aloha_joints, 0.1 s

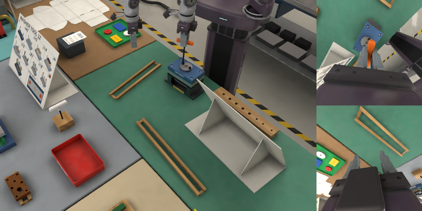R joints 16 16 50 90 1 24 -147, 394 -283 1030, 0 1 -100, 76 65 0, 60. L joints -35 15 31 102 0 32 137, 351 -17 1109, 0 0 -100, -98 -21 0, 15. Torso joints 881. Base. Camera 1384 559 1974, -55 -39 -74, -57 82 0
[-0.617, 0.263, 0.537, 1.774, 0.000, 0.564, 2.397, 0.16, 0.278, 0.287, 0.869, 1.572, 0.013, 0.412, -2.574, 0.64, 0.881, 0.000, 0.000, 0.000]

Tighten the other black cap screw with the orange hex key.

[-0.616, 0.263, 0.537, 1.773, 0.001, 0.566, 2.427, 0.00, 0.278, 0.287, 0.869, 1.572, 0.013, 0.411, -2.574, 0.64, 0.881, 0.000, 0.000, 0.000]
